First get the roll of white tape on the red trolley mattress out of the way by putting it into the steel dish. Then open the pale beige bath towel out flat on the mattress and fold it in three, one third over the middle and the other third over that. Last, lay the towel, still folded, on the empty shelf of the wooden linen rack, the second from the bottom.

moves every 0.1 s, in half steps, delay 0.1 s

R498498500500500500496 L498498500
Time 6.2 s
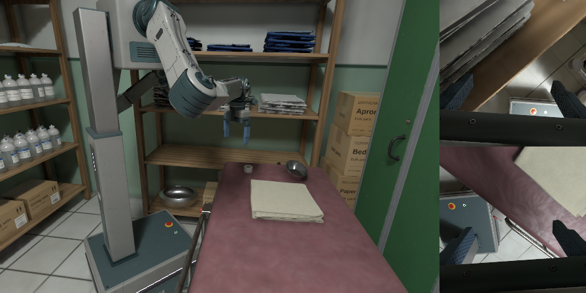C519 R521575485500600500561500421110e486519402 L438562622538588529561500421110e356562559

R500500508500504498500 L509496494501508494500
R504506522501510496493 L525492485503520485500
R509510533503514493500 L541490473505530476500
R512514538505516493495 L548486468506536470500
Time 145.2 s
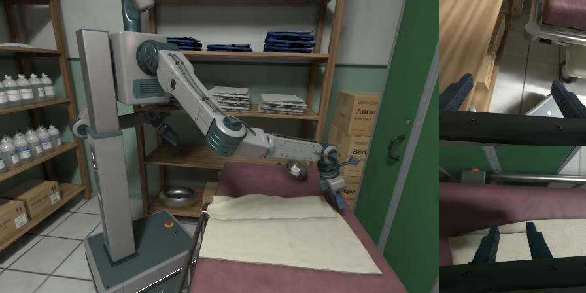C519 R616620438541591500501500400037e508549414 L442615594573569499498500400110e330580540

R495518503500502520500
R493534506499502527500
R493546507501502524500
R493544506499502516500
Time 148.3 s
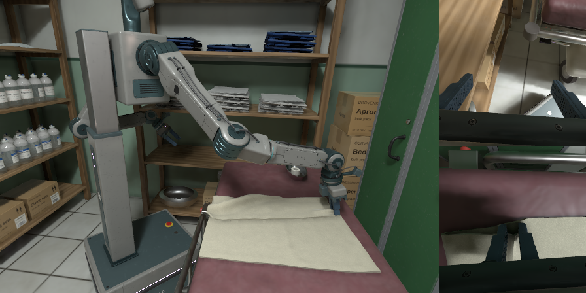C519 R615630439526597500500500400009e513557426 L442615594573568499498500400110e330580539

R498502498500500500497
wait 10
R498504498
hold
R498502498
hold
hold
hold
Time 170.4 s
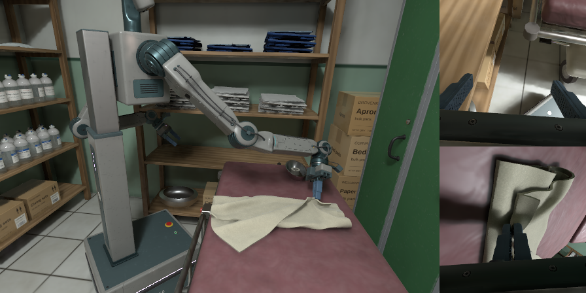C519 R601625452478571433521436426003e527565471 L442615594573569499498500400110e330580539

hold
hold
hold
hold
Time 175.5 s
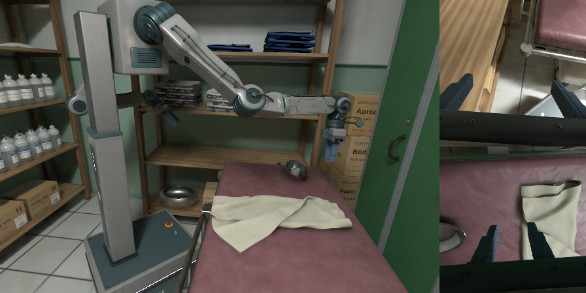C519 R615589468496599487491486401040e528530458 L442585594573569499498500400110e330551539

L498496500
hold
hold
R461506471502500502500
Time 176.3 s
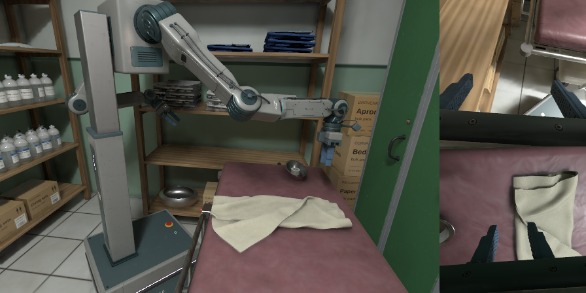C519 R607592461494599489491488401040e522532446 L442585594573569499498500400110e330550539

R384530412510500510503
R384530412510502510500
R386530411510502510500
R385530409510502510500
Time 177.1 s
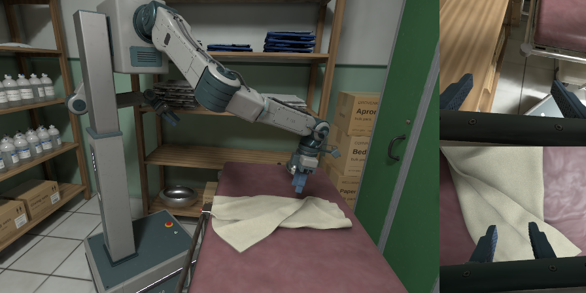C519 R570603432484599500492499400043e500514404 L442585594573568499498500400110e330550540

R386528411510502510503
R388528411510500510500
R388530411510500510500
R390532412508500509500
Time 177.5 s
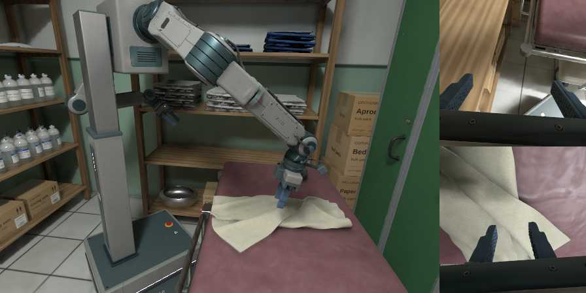C519 R552609417479598506491504400045e497497394 L442585594573568499498500400110e330550540

R394536413506502507500
R400540418505500505500
R405544424503500504500
R409548427
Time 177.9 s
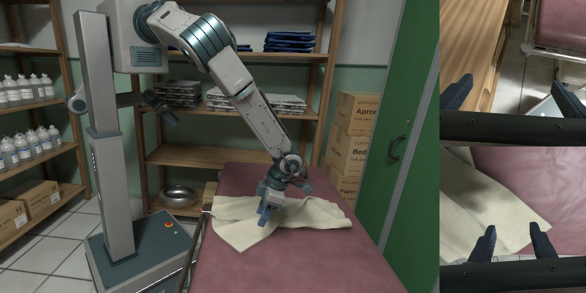C519 R535615403475596510491508401046e494490390 L442585594573568499498500400110e330550540

R417550433500500502500
R441536453
hold
R488504492
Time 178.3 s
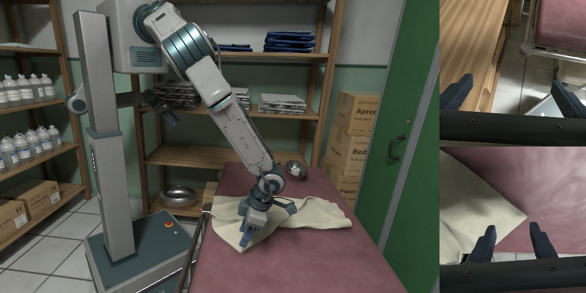C519 R522623392474596511491509401046e485496388 L442585593573568499498500400110e330550540

hold
hold
hold
R499510504
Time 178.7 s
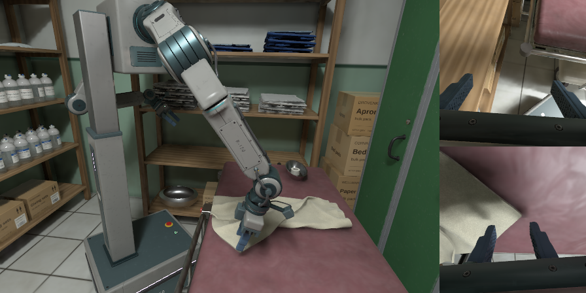C519 R520624391474596511491509401046e484497388 L442585594573569499498500400110e330550540

R502522508
R502532512
R502534512
R500524508
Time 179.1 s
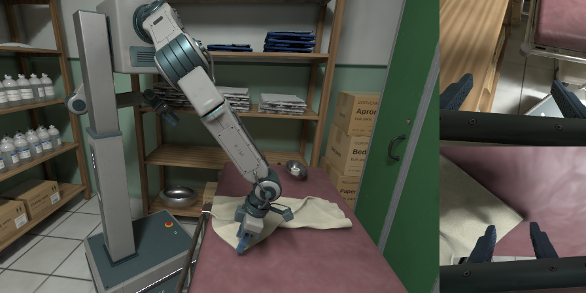C519 R520627392474596511491509401046e481501389 L442585594573568499498500400110e330550540

hold
hold
hold
hold
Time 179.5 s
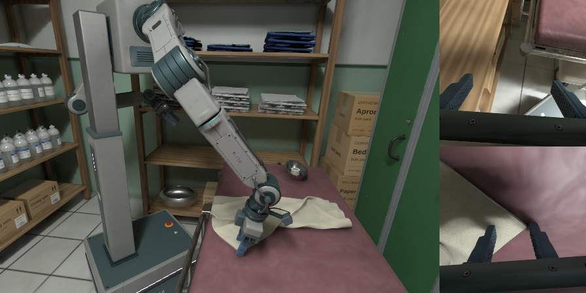C519 R521631392474596511491509401046e479506390 L442585594573568499498500400110e330550539

R500498502
hold
R500500502
hold
hold
R500500500500500500492
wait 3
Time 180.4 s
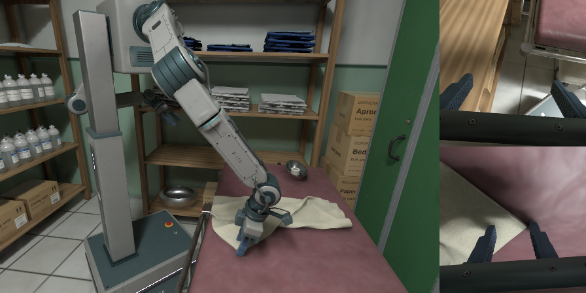C519 R521631392473596510491508401040e479507391 L442585594573568499498500400110e331550539

R498500502500500500490
R498500502500500500490
R498500502
hold
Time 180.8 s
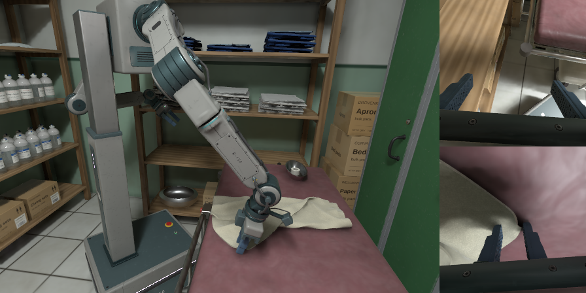C519 R521631392473596510491508401028e479507391 L442585594573568499498500400110e331550539

R498502502500500500491
hold
R500502500500500500503
hold
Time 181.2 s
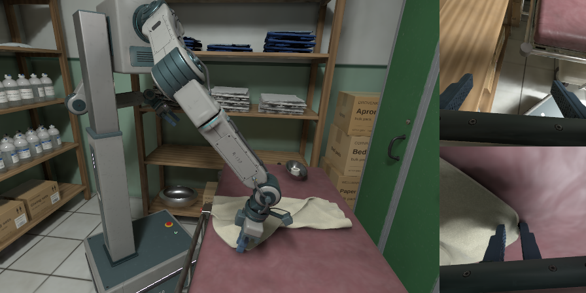C519 R521631393473596511491508401020e479507391 L442585594573568499498500400110e331550539

R500502500500500500493
hold
R498502500500500500490
R498502500500500500490
R498502500500500500490
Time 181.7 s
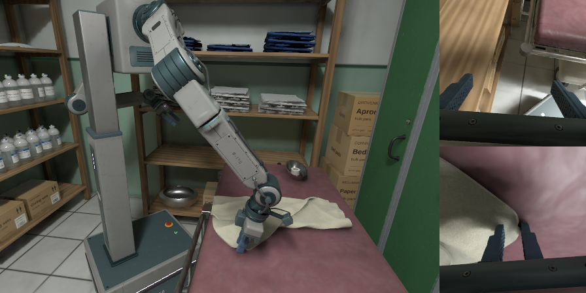C519 R521631393473596511491509401022e479508391 L442585594573568499498500400110e331550539

R498502500500500500504
R498502500498500500497
hold
hold
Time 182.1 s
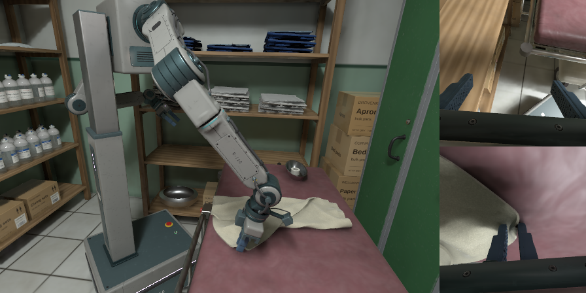C519 R521631393473596511491509401015e479507391 L442585594573568499498500400110e331550539

hold
hold
hold
R498502500500500500495
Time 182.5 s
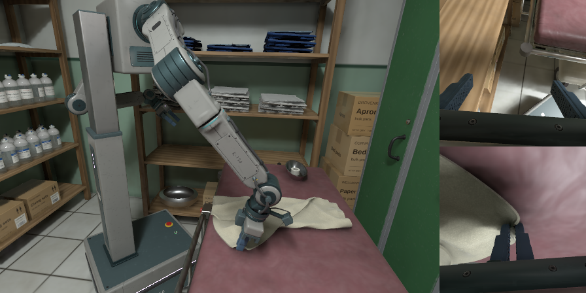C519 R521631393473596510491508401007e479507391 L442585594573568499498500400110e331550539

hold
hold
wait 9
R498482509496500499500
R494468522489496498500
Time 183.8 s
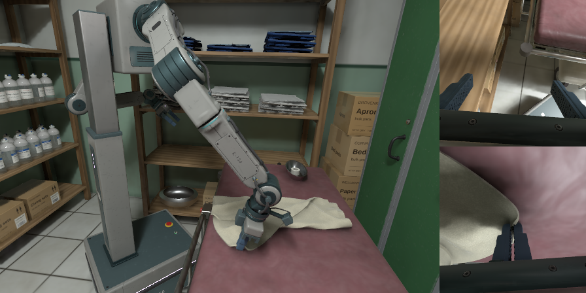C519 R521631393473596511491508401004e479507391 L442585594573568499498500400110e331550539

R489462547479490498500
R481466575469484498500
R478470592463480499500
R478468601461478498500
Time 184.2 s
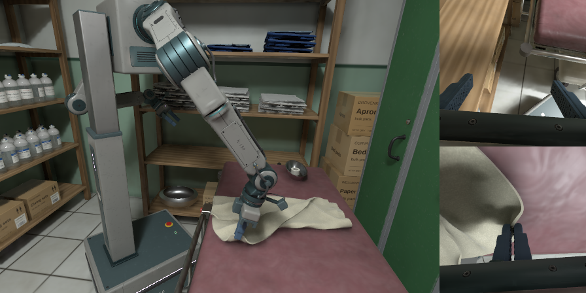C519 R519626401474596497497496400004e482499388 L442585593573568499498500400110e330550539

R482464602461476498500
R484456601463472497500
R487448605467468499500
R485444607473466497500
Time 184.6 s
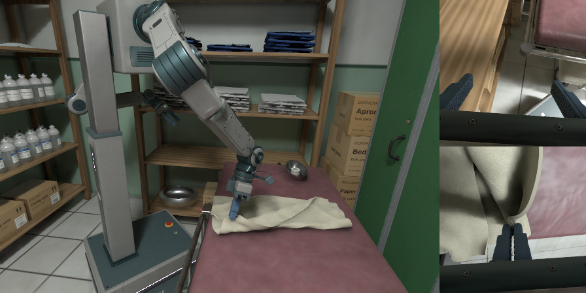C519 R515620417476593473511475404004e480504390 L442585594573569499498500400110e331550539

R482446612481464496500
R479456617487462495500
R473470620496462491500
R472484620503462487500
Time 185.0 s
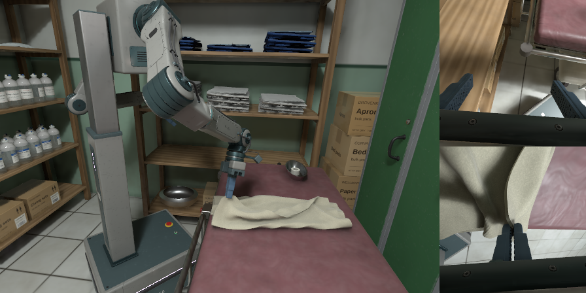C519 R513612435486590460529465411004e472518394 L442585594573569499498500400110e331550539

R470504614509464484500
R475522605511466483500
R482542590509470484500
R489558576509472486500
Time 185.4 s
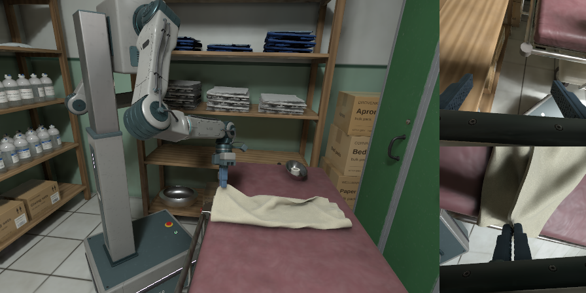C519 R508613453501593462544466417004e455536405 L442585594573569499498500400110e331550539

R493570567509474486500
R493574557509476486500
R496554542
R497530523
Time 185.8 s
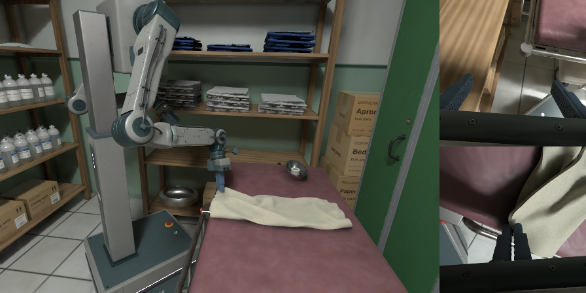C519 R507625464513594468552466422004e440548419 L442585594573569499498500400110e331550539

R500510508502496498500
hold
hold
hold
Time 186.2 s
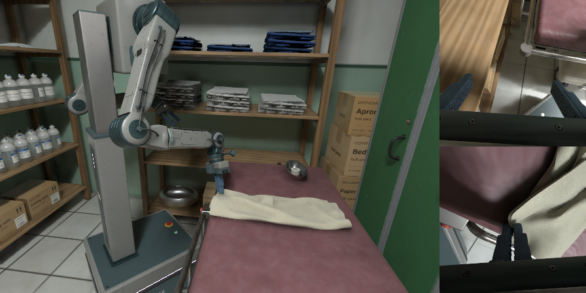C519 R507627466516594469553466423004e436550423 L442585594573568499498500400110e331550539

R498498500
hold
hold
R500500502
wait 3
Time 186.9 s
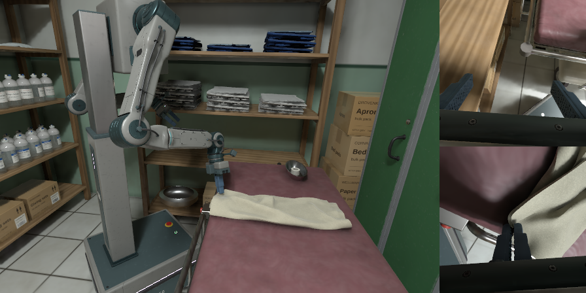C519 R507627466516594469553466423004e436550423 L442585594573568499498500400110e331550539

R494494491
R488490482500500500524
hold
R492494489
hold
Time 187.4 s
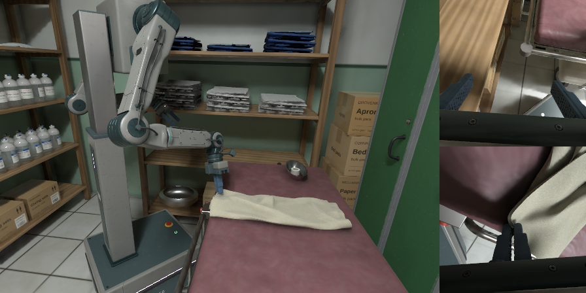C519 R506626464516594469553466423004e436548420 L442585594573568499498500400110e331550539

hold
hold
R497498505502500502500
R485498517510504508500
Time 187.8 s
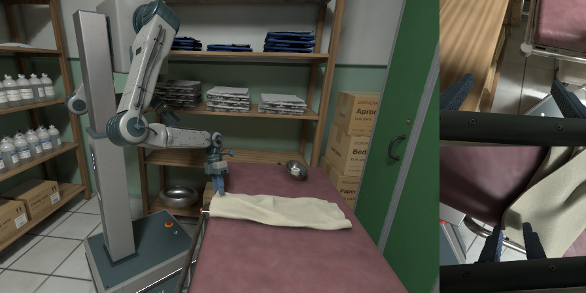C519 R506626463516594469553466423028e436548420 L442585594573568499498500400110e331550539

R474496532520510516506
R469492539527516521500
R471486539530520525512
R476480531526526525500
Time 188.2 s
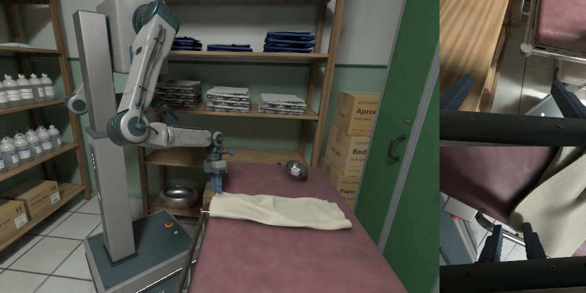C519 R502626467508597477552476418028e437547418 L442585594573568499498500400110e331550539

R482474524522530526519
R489470518520532527500
R493468516518532527509
R499468515514532528500
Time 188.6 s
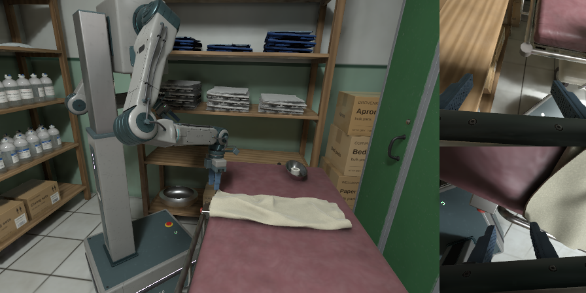C519 R499623472492599490540494409047e445543413 L442585594573568499498500400110e331550539

R501470514510532529510
R507472513506532529500
R511474512502532530512
R514474509498530531500
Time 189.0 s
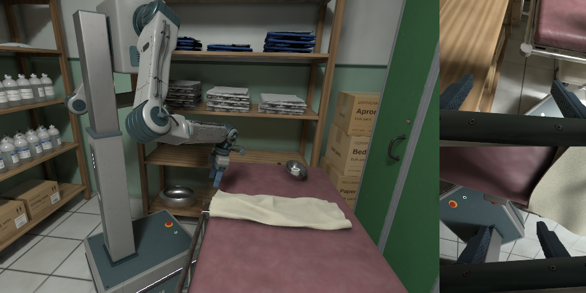C519 R499618474476597500523506403066e456539408 L442585594573568499498500400110e331550539

R516474509496530531512
R518476509495530534500
R518478509492528532500
R514482507495520524500
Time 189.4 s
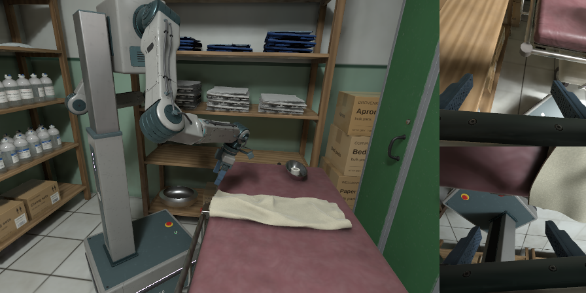C519 R502614475459591504504507400090e465539409 L442585594573568499498500400110e331550539

hold
hold
hold
hold
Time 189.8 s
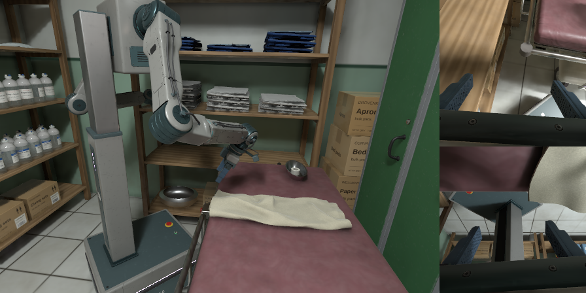C519 R504612476450587506495504400090e469540411 L442585594573569499498500400110e331550539

hold
R514506469499502504500
R530512435498504511503
R542518406497508515500
